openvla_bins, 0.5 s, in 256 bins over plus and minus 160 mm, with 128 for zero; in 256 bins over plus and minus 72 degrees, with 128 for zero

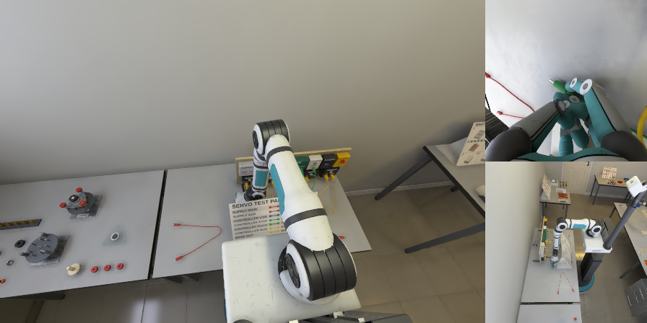R -43 262 1121, -49 48 72, 65 76 -6, 22, tips 0 33 85, 12 -4 147, -6 -10 125, -7 10 146, 18 6 101. Base. Camera 1875, 0 -60 -80

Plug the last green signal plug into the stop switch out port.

129 129 129 129 126 127 43 128 128 128 128 128 128 128 128 128 129 127 129 128 128 128 128 128 128
